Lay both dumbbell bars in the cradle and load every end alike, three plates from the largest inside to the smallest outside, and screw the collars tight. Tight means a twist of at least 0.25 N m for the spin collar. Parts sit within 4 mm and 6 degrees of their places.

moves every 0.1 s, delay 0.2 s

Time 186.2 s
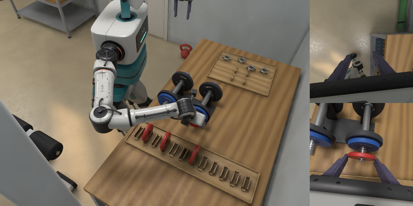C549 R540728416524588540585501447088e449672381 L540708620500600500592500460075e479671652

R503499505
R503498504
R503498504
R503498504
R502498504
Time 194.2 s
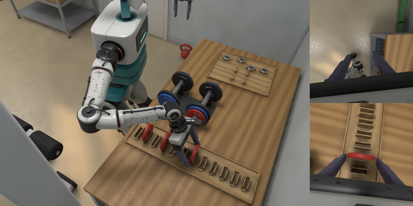C549 R536737377536591480451500413103e437671381 L540708620500600500592500460075e479671652

R500500500500500500460
R500499499499500500490
R500499499499500500490
R500499499500500500490
hold
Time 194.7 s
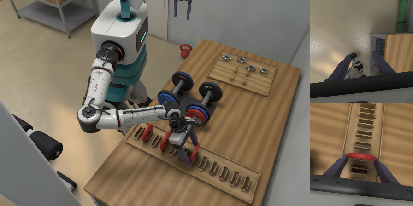C549 R536737377536591479451500413088e437671381 L540708620500600500592500460075e479671652

hold
hold
hold
hold
R500492499
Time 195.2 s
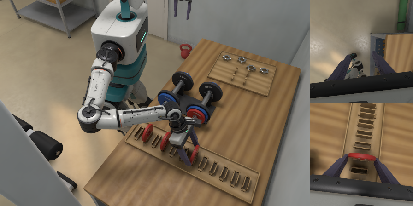C549 R536737377536591480451500413088e437671381 L540708620500600500592500460075e479671652

R500483499
R501473500
R500466502
R500463502
R500465501e501492500 Le500500501
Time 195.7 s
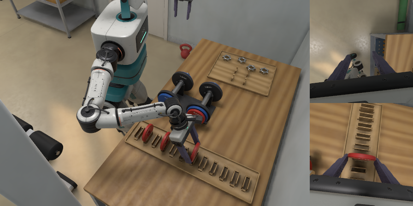C549 R536727377536591480451500413088e437670381 L540708620500600500592500460075e479671652

R498469503
R495472506500498499500
R493480510500492499500
R492489513500486499500
R490495517500484500500
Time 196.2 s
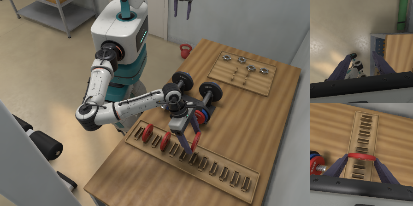C549 R534711380538591482456501410088e437667381 L540708620500600500592500460075e479671652

R488497519500483500500
R486498520500482500500
R485498520500482500500
R486498520500482500500
R486498521500482500500e487504503
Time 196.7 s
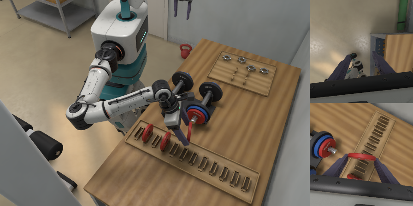C549 R527710390542591495488501401088e428667382 L540708620500600500592500460075e479671652

R485499521500483500500
R485498521500483499500
R485498521500482499500
R485499521500482500500
R485499520500483500500
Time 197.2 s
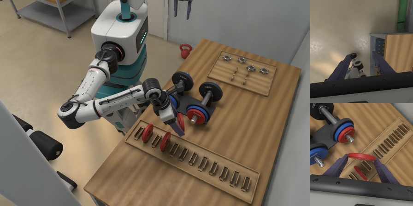C549 R519710401541591510523500403088e420668384 L540708620500600500592500460075e479672652

R484499520500483500500
R484498520500482500500e494504502 Le500500499
R484499519501482500500
R484499519501482500500
R484499519500483500500
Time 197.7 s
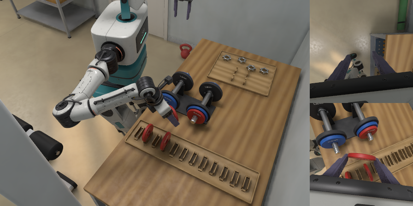C549 R511710412535591523554500416088e416669385 L540708620500600500592500460075e479672652

R484499519500483500500
R485500518500482500500
R487502516500483500500
R489505514500484500500
R492512513501489500500
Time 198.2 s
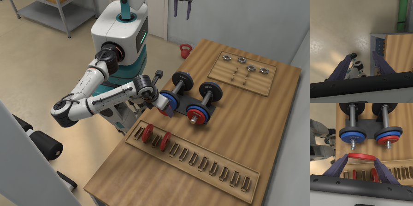C549 R503711423525591533579500439088e415669386 L540708620500600500592500460075e479672652

R495519513501495500500
R497525509
R499527505
R501523503
R501515502
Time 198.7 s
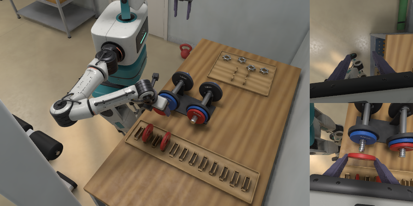C549 R501723428522591536585501448088e413668386 L540708620500600500592500460075e479672652

R500507501
hold
hold
hold
R500498501
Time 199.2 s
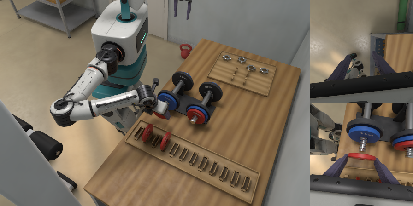C549 R501728429522591536585501448088e413668386 L540708620500600500592500460075e479672652

R501498503
R501499504
R501499504
R502499504
R503498505
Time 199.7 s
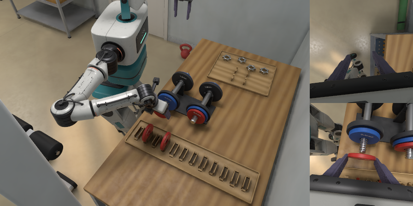C549 R501728430521591536585501448088e414668386 L540708620500600500592500460075e479672652

R503498505
R503498504
R502499504
R502499505
R502498505
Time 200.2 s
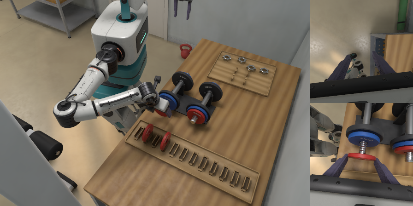C549 R503728433522591536585501448088e417668385 L540708620500600500592500460075e479672652

R502498504
R502499504
R503499505
R503498505
R503498505
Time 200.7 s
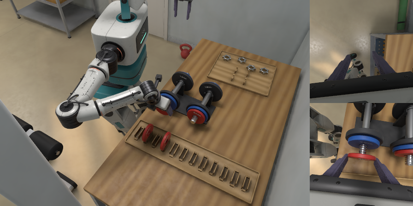C549 R504728435522591536585501448088e419669384 L540708620500600500592500460075e479672652

R502499504
R502499504
R503498505
R503498505
R503498505
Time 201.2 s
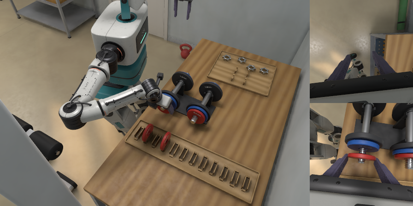C549 R506728438522591536585500448088e423669383 L540708620500600500592500460075e479672652

R503499504
R503499504
R503498504
R502498504
R502499504
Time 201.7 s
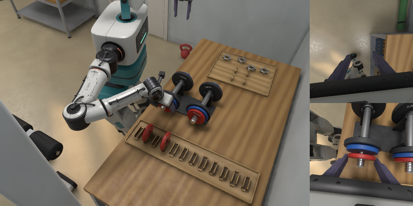C549 R508728440521591536585501448088e426669382 L540708620500600500592500460075e479672652

R502499503
hold
hold
hold
hold
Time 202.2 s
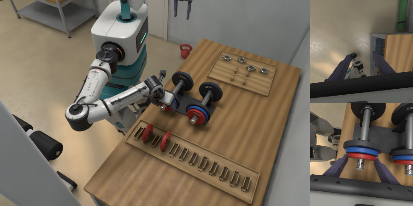C549 R508728441522591536585501448088e427670382 L540708620500600500592500460075e479672652

R500498501
R501498502
hold
hold
hold
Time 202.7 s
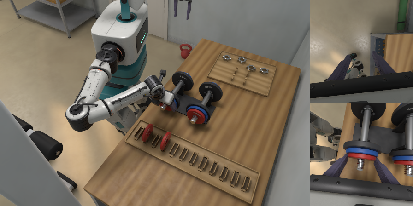C549 R509728442521591536585501448088e428670382 L540708620500600500592500460075e479672652

hold
R501498501
hold
hold
hold
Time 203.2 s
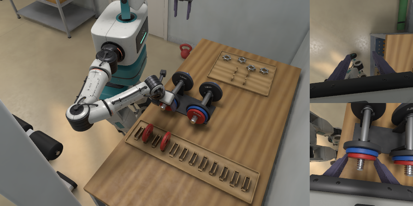C549 R509728442521591536585501448088e428670382 L540708620500600500592500460075e479672652

hold
R501500502500500500514
R501500502500500500513
R501499502501500499500
hold
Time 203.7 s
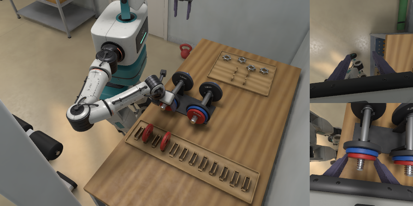C549 R509728442521591535585501448100e429670382 L540708620500600500592500460075e479672652

hold
R501500500500500500497
hold
hold
hold
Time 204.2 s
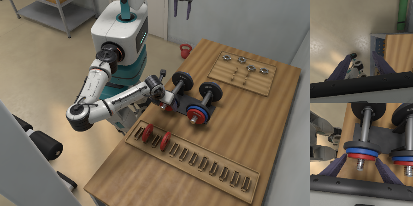C549 R509728442521591536586500449099e428670382 L540708620500600500592500460075e479672652

hold
hold
R500501502501501500505
R500500501
R498495499
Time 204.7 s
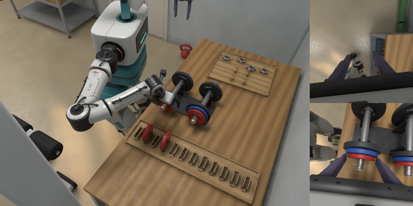C549 R509728442521591536586500449099e428670382 L540708620500600500592500460075e479672652

R496489496
R495486493
R494483491500500500497
R493476489
R492472487500501501500
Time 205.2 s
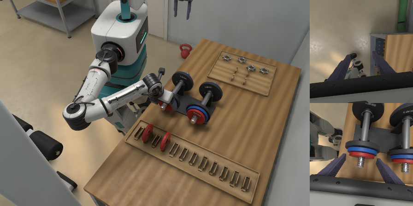C549 R507721439522591536586500448104e424669383 L540708620500600500592500460075e479672652

R492478486499505502509
R494487487499509503500
R495493488499513504500
R495497489499516505500
R495499489499517506500
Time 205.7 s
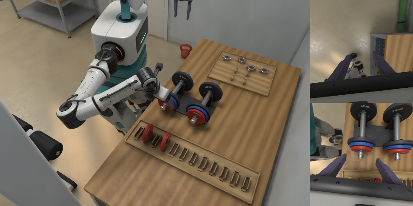C549 R503711432523592532578503437101e420668384 L540708620500600500592500460075e479672652

R495500489498517506500
R495500488498517505500
R494501487499517505500
R494501487499517506500
R494500487498517506500
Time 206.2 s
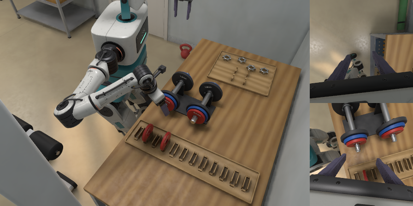C549 R500711425522595523552508415103e417668385 L540708620500600500592500460075e479672652

R494500487498516505500
R494501488499516505500
R494501488499517505500
R494500487498517505500
R493500488498517506500
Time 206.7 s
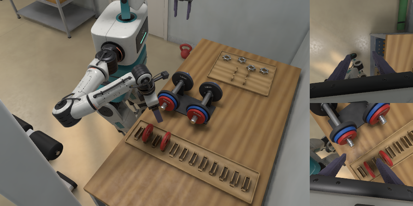C549 R496711418518597513521509403103e416667385 L540708620500600500592500460075e479672652

R494501489498517506500
R494500488498517505500
R493500488499517505500
R493501489499517506500
R494501490498516506500
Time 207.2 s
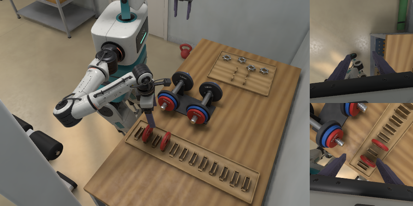C549 R492711412511599506487507401103e417667385 L540708620500600500592500460075e479672652

R495503491498516505500
R495505491499517505500
R495505492499516505500
R496507492499513504500
R496517493499507502500e495503501
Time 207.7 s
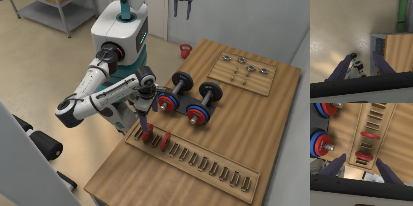C549 R489713407502600501456502410103e420667384 L540708620500600500592500460075e479672652

R495526494
R497530496
R500530499500500500500
R501526500
R500521500
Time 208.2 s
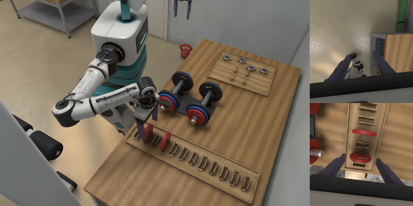C549 R487727404500600500450500413103e416667385 L540708620500600500592500460075e480672652

R500517501
R500513501
R500511500
R500510500
R500506500
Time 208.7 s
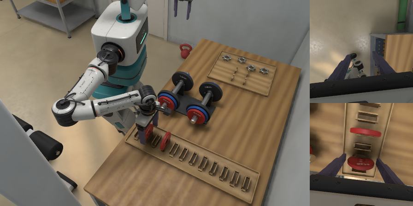C549 R487736405500600500450500413103e415667385 L540708620500600500592500460075e480672652

hold
hold
R500500500500500500460
R500500500500500500460
R500500500500500500460
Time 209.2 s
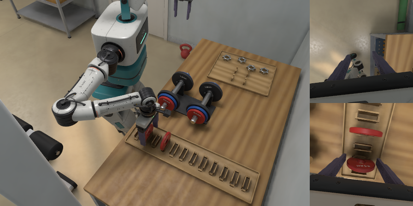C549 R487737405500600500450500413103e415667385 L540708620500600500592500460075e479672652

R500500500500500500460
R500499500500500500490
R500499500500500500490
R500499500500500500490
hold
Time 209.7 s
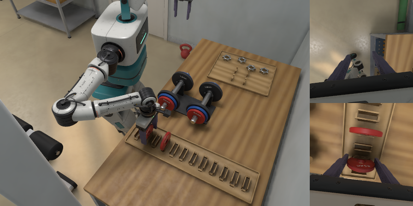C549 R487738405500600500450500413088e415667385 L540708620500600500592500460075e479672652

hold
hold
hold
hold
R500499499
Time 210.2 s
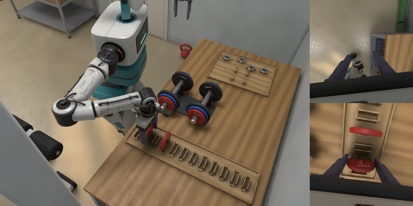C549 R487738405500600500450500413088e415667385 L540708620500600500592500460075e480672652

hold
hold
hold
hold
hold
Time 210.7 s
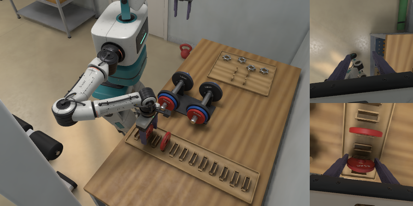C549 R487738404500600500450500413088e415667385 L540708620500600500592500460075e479672652

hold
hold
hold
hold
hold
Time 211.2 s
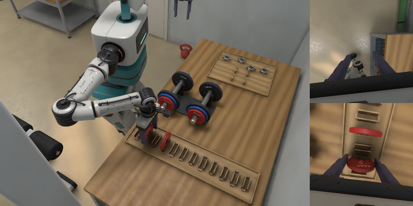C549 R487738404500600500450500413088e415667385 L540708620500600500592500460075e480672652

hold
hold
hold
hold
hold
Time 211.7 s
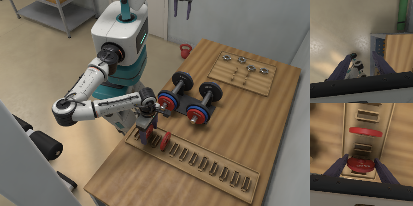C549 R487738404500600500450500413088e415667385 L540708620500600500592500460075e479672652

hold
hold
hold
R500491500
R500482500
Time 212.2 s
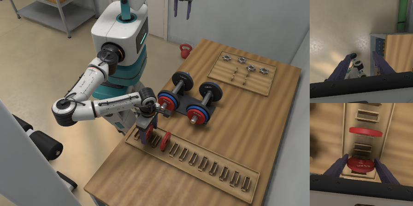C549 R487738404500600500450500413088e415667385 L540708620500600500592500460075e479672652

R500473501
R500466501
R500465500
R500466500
R500466501
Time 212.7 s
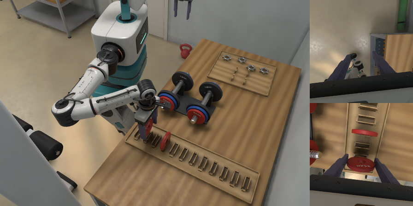C549 R487723404500600500450500413088e416667385 L540708620500600500592500460075e480672652

R499468501
R499476501
R501485501
R501489501
R501489501e507501497
